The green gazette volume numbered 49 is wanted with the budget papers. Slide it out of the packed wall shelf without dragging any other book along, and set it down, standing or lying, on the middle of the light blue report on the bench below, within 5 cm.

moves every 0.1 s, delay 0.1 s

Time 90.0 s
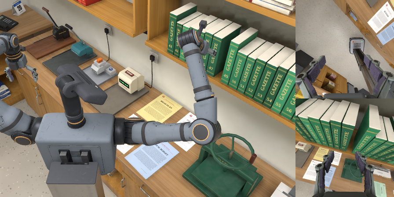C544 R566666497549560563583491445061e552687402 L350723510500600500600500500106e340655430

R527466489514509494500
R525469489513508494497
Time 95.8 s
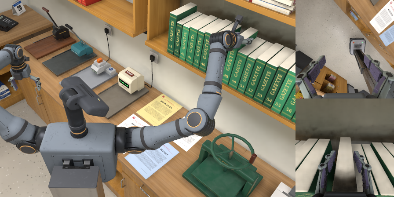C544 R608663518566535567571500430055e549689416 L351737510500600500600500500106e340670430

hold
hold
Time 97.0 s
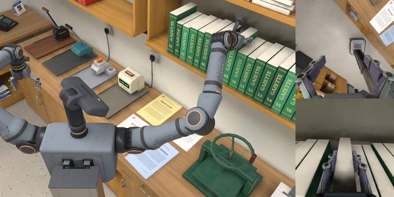C544 R609664518566534567571500430040e549689416 L351737510500600500600500500106e340670430

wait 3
R498497499
R497496498
R496495497
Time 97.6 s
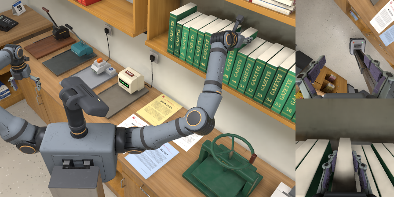C544 R609664518566534567571500430040e549689416 L351737510500600500600500500106e340670430

R494494495
R491494493
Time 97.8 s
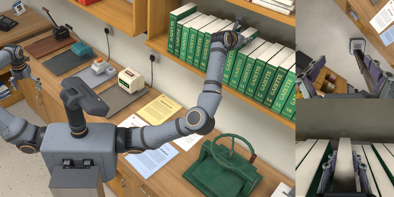C544 R609663519566535567571500430040e549689416 L351737510500600500600500500106e340670430

R488494490
R486494487
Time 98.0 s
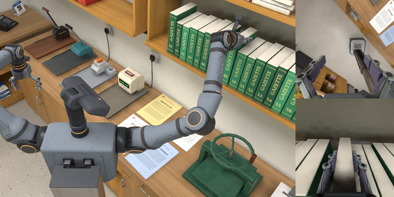C544 R608663518565535567571500430040e549689415 L351737511500600500600500500106e339670430

R486494486
R486496486
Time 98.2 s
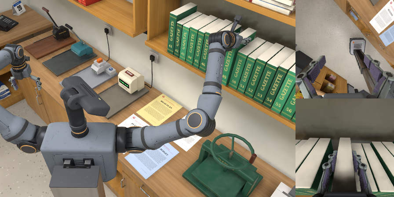C544 R606663516566535567571500430040e549690413 L351737510500600500600500500106e339670430

R486497486
R485496486
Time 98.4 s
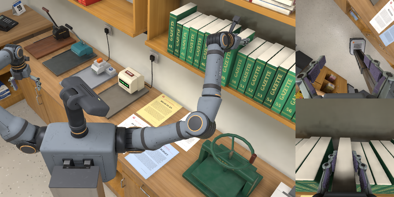C544 R604663513566535567571500430040e550692412 L351737510500600500600500500106e339670430

R485495486
R485495486
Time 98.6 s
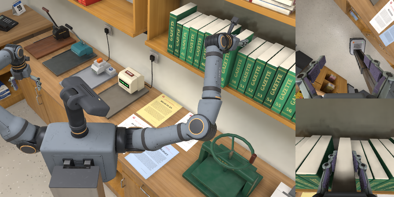C544 R602663511565535567571500430040e550693410 L351737510500600500600500500106e339670430

R486495487
R487496488
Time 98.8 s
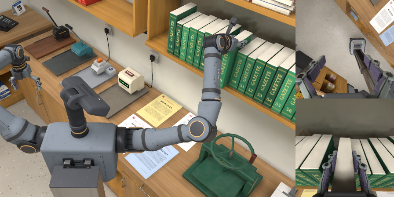C544 R599663509566535567571500430040e551694409 L351737510500600500600500500106e339670430

R490496490
R493497493
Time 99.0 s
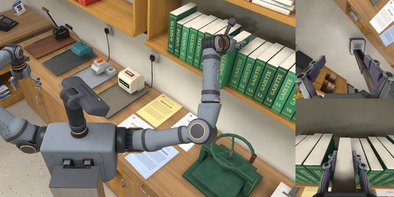C544 R598663508565535567571500430040e551695408 L351737510500600500600500500106e339670430

hold
hold
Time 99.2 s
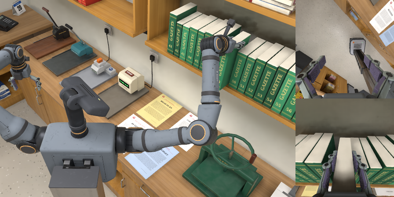C544 R598663507565535567571500430040e551696408 L351737510500600500600500500106e340670430

hold
hold
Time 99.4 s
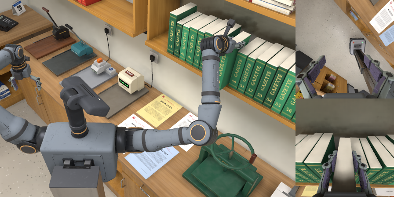C544 R598663508565535567571500430040e551696408 L351737510500600500600500500106e339670430

hold
hold
R496495496
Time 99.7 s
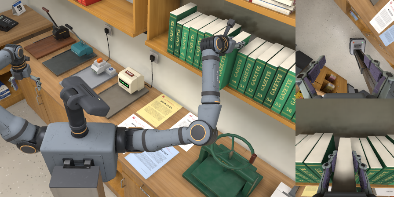C544 R598663508565535567571500430040e551696408 L351737510500600500600500500106e339670430

R495495496
R495495496
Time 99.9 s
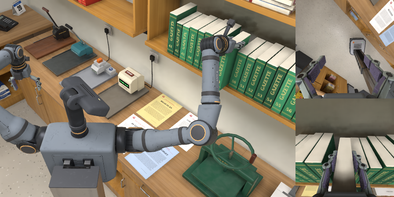C544 R597662507565535567571500430040e551695408 L351737510500600500600500500106e339670430

R495496497501500499500
R496496497
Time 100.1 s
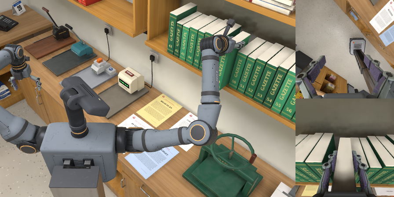C544 R597662507566535567571500430040e551695408 L351737510500600500600500500106e339670430

hold
hold
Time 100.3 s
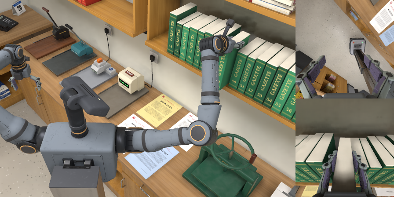C544 R597662507566534567572500430040e551696408 L351737510500600500600500500106e339670430

R496496495
R494496494
R491496491
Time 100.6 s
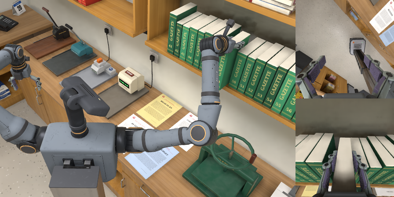C544 R597662507566534567571500430040e551696408 L351737510500600500600500500106e339670430

R489496489
R486496487
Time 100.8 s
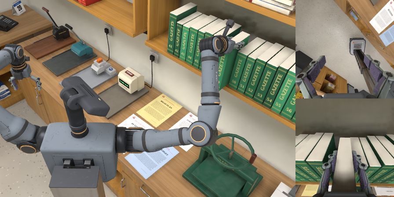C544 R596662506566534567571500430040e552697407 L351737510500600500600500500106e339670430

R485496486
R483496484
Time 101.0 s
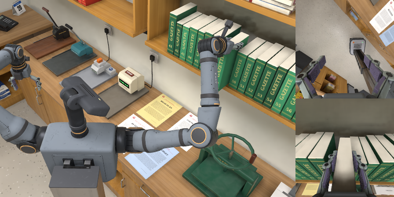C544 R594662504566534567571500430040e552698406 L351737510500600500600500500106e339670430

R481497482
R479497480
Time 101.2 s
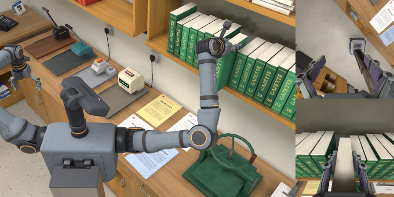C544 R591662501566535567572500430040e552700405 L351737510500600500600500500106e339670430

R477496478
R476496476
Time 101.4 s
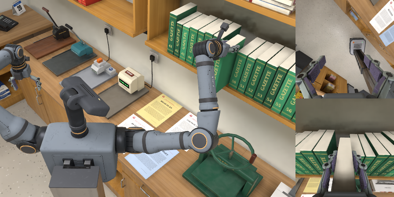C544 R588662498566535567571500430040e553701403 L351737510500600500600500500106e340670430

R475497474
R474497474
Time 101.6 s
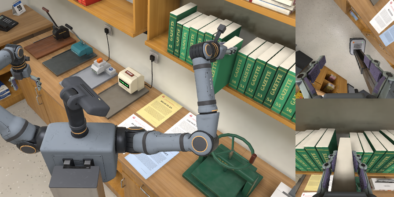C544 R584662494566535567571500430040e553703401 L351737510500600500600500500106e340670430

R474497475
R473497476
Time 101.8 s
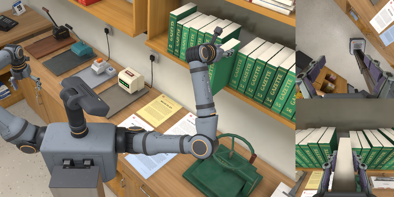C544 R580662490566534567571500430040e552704399 L351737510500600500600500500106e340670430

R472497477500499499500
R472497480500498499500
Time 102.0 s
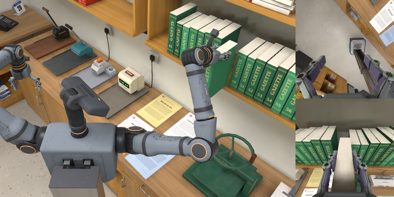C544 R576662486566535567571500430040e551704396 L351737510500600500600500500106e340670430

R472496484501496499500
R471497489501494499500
